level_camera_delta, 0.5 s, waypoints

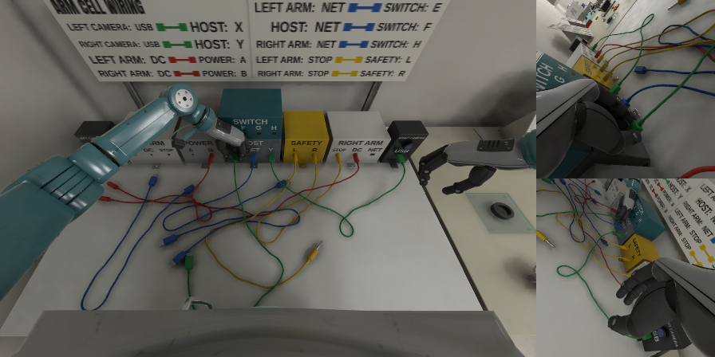R 359 374 247, 0 100 0, -77 0 64, 28, tips 15 25 125, 24 68 125, 7 69 126. L -102 491 424, 0 100 8, -100 0 0, 11, tips 17 -34 124, 23 -60 126, 6 -60 125. Base. Head 0 55. Camera 547, 0 82 57, 100 0 0

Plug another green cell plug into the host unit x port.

R448514519500506499499t500500500i500500500m500500500 L499500495501499500489t500483493i499510496m500509496 B500500500
